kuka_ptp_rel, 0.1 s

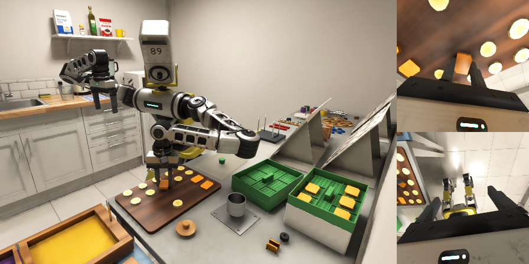R joints 122 37 -78 119 -52 103 -91, 281 -111 262, 0 0 -100, 0 -100 0, 110. L joints 61 67 -62 134 -97 98 98, 314 239 33, 0 0 -100, 55 -84 1, 33. Torso joints 354. Base. Camera 809 716 486, -78 -51 -35, -55 83 0

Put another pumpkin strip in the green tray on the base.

L: PTP_REL {A1 0.95, A2 0.06, A3 0.83, A4 0.12, A5 1.47, A6 0.98, A7 0.17}
L: GRIP(27.2)
